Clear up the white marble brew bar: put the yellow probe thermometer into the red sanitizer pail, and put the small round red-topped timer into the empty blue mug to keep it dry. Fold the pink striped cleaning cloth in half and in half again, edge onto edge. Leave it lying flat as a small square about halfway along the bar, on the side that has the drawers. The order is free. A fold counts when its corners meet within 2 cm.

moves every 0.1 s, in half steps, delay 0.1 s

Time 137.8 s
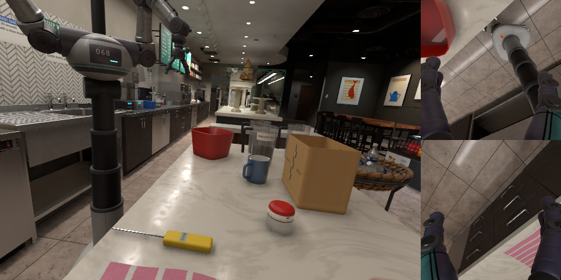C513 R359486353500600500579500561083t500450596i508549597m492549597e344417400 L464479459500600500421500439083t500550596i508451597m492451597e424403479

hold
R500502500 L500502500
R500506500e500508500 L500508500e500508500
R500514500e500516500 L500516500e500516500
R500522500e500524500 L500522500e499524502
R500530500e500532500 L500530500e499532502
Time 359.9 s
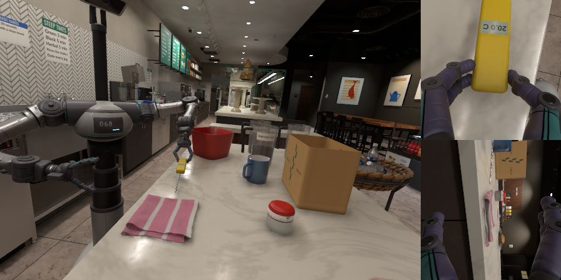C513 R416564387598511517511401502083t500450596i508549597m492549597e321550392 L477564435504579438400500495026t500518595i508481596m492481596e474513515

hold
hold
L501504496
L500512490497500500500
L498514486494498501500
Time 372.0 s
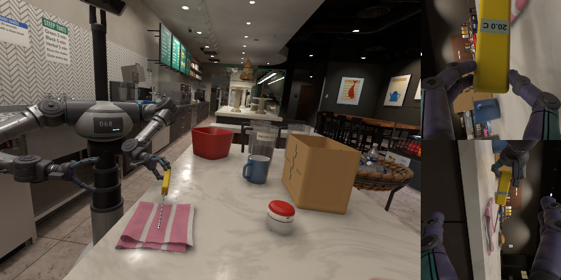C513 R416564387598511517511401502083t500450596i508549597m492549597e321550392 L469560390581521445489597521026t500519596i508482595m492482595e456517454

L501504496507500500500
L500506497507500500500
L500508497506500502500
L502506497506500502500
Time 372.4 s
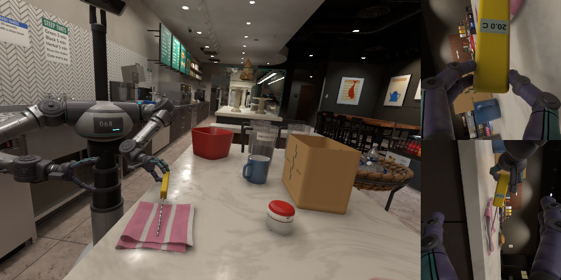C513 R416564387598511517511401502083t500450596i508549597m492549597e321550392 L469561389581524446489596526026t500519596i508482595m492482595e454518453

L511504498504500501500
L521502498
L531500498
L536500499502498501500
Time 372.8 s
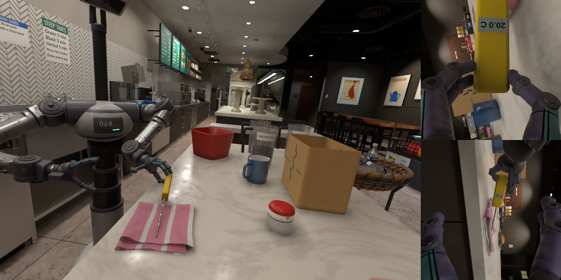C513 R416564387598511517511401502083t500450596i508549597m492549597e321550392 L473562388581526447488595528026t500519596i508482595m492482595e455519453

L539500501
L539500501501498498500
L539498504501498498500
L540500507
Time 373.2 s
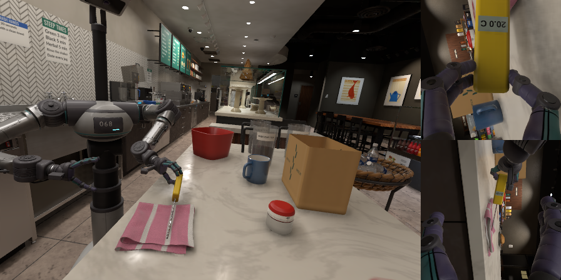C513 R416564387598511517511401502083t500450596i508549597m492549597e321550392 L480562388581526448488595528026t500519596i508482595m492482595e457519455

L540500510500498500500
L539500511500496500500
L538500513
L537500514502498501500
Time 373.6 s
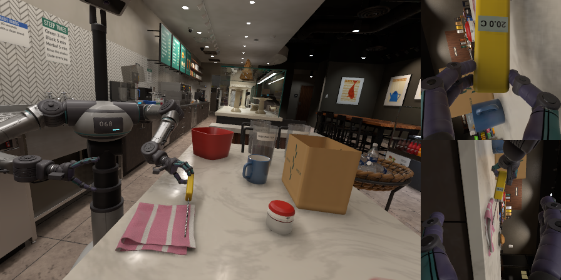C513 R416564387598511517511401502083t500450596i508549597m492549597e321550392 L489562391582525449487595527026t500519596i508482595m492482595e460519457

L536498519502498501500
L533498522503496500500
L526500522t500472485i500521492m500521491
L520500517t500470483i500523491m500523490
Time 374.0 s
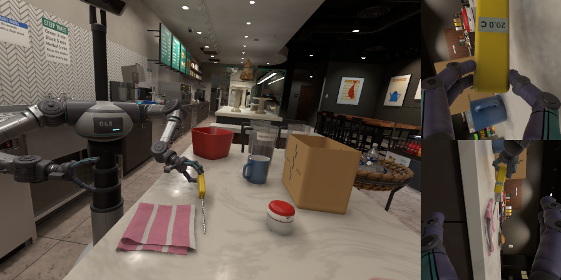C513 R416564387598511517511401502083t500450596i508549597m492549597e321550392 L497562395583526451487595528026t500519596i508482595m492482595e463519461

hold
hold
hold
L500482500497498500500
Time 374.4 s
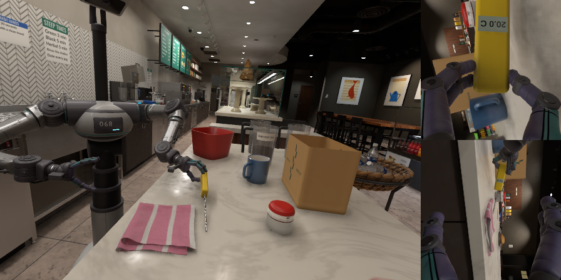C513 R416564387598511517511401502083t500450596i508549597m492549597e321550392 L498562396583526451487595528026t500519596i508482595m492482595e464518462

L502464501494496498500
L502448501490496497500
R503498500 L502438501487496498500t500476489i500519494m500519493e505476514
R519494491500508500500 L508434503487494498500t500478491i500517495m500517494e505476516
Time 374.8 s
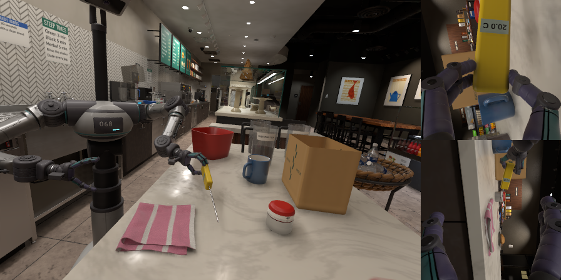C513 R417564387598511517511401502083t500450596i508549597m492549597e321550392 L498552396585521452487597520026t500519596i508482596m492482596e465514464

R540490482500516500500 L517438507490492497500t500475488i500519493m500520492
R560486475502522501500 L532446514494490498500t500472485i500522491m500522490
R574484470500528503500 L544454517496490499500t500470483i500524490m500524489
R579482466499532502500 L553458522497490498500
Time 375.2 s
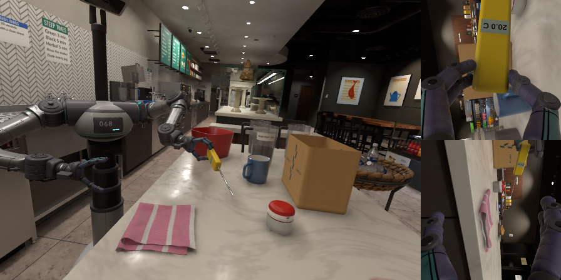C513 R429561382599512502512401500083t500450596i508549597m492549597e331548388 L504541399588518456487598514026t500519596i508482596m492482596e465509468

R579480466499532502500 L557458524498488499500
R579480466502530501500 L558458522498488499500
R579480466502530501500 L559460524497488500500
R581480467500532503500 L559460524497488500500
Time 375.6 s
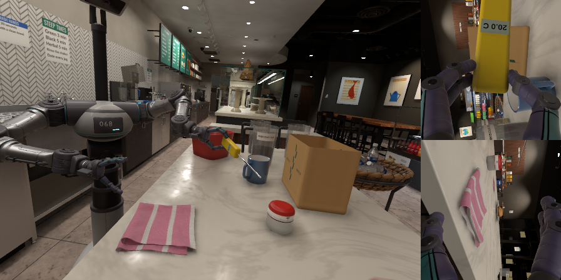C513 R446557374597512479512401497083t500450596i508549597m492549597e349542385 L517532404592517464487598512026t500519595i508482596m492482596e467507471

R581480467499532502500e595484512 L557460524498488499500
R581480467499532502500 L549466521498490499500
R578482468502530501500 L538474516498492499500
R567486472502528501500 L520484510
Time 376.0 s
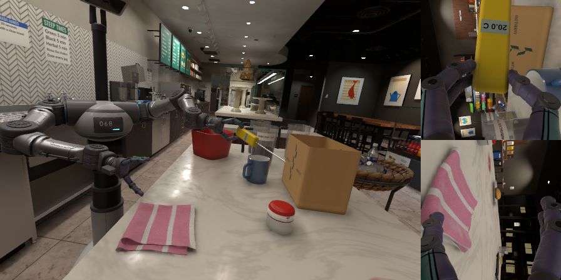C513 R463553367590514458512401494083t500450596i508549597m492549597e370538389 L527525409594516471486599510026t500519595i508482596m492482596e467507472

R555494476500526500500
R541506481500516500500
R531520485 L500498500
R518528489
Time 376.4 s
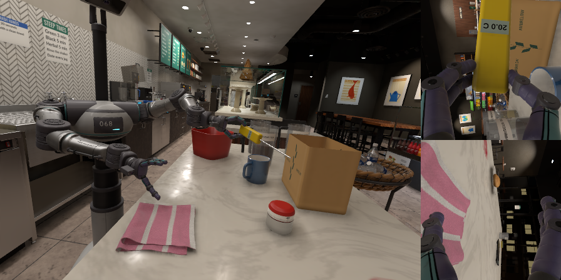C513 R472554363584514447512401492083t500450596i508549597m492549597e382537397 L528524409594516471486599509026t500519595i508482596m492482596e467507472

R513532492
R509528494
R506522495
R502514497
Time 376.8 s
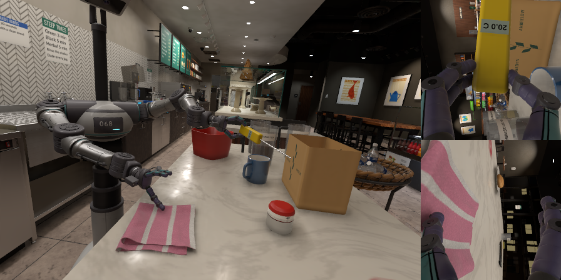C513 R475560361584514447512401492083t500450596i508549597m492549597e389542405 L528524409594516471486599509026t500519595i508482596m492482596e467507472

hold
R499500502
hold
Rt500498500
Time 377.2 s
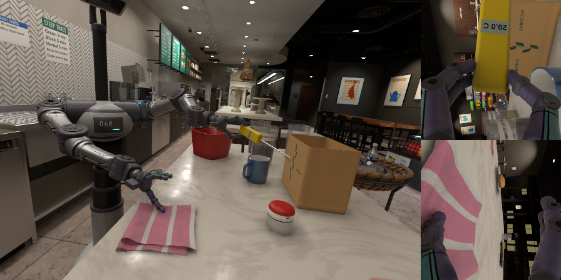C513 R475561361584514447512401492083t500452596i508549597m492549597e390543406 L528524409594516471486599509026t500519595i508482596m492482596e467507472

R500500503t500497499
R503500512499492502500
R506500526500482503500
R508498540502474501500t500496498
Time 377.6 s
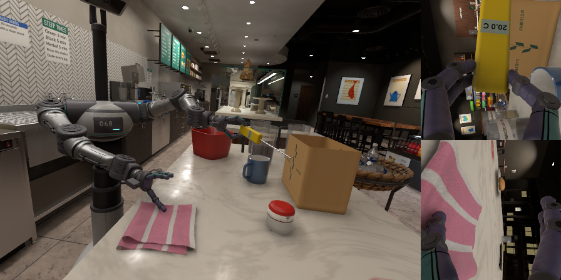C513 R476561364587515453513401493083t500452597i508549597m492549597e388542404 L528524409594516471486599509026t500519595i508482596m492482596e467507472

R509500549502470501500
R509500551500468503500
R511500553500466503500t500496498
R511500550500466503500
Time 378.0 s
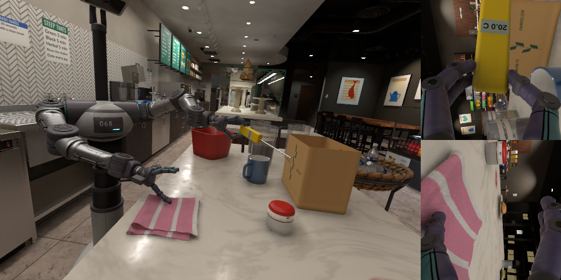C513 R478561375595516474516401496083t500451596i508549597m492549597e385542401 L528524409594516471487599509026t500519595i508482596m492482596e467507472

R511500550500466503500t500495498
R508500550500468503500
R508500550502470501500
R506500549502470501500
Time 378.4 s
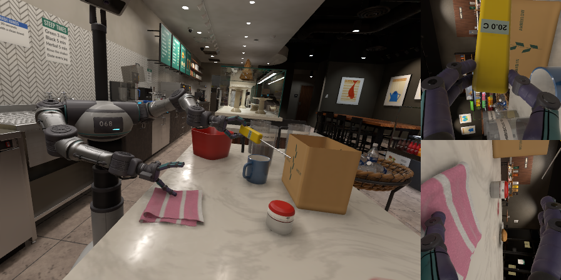C513 R480561386598518497518402500083t500451597i508549597m492549597e385543401 L528524409594516471487599509026t500519595i508482596m492482596e467507472

R506500549500468503500 L500500500
R506500549499468502500t500494497
R506500549499470502500
R505500548500470503500
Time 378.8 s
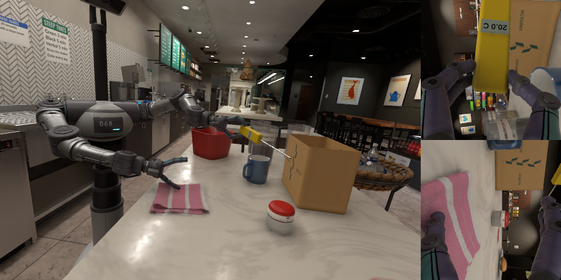C513 R481561397596520519519402504083t500451597i508549597m492549597e387544403 L528524409594516471487599509026t500519595i508482596m492482596e467507472

R506500546500470503500t500494497
R505502541502474501500
R504498532500482500500t500494497
R498486516
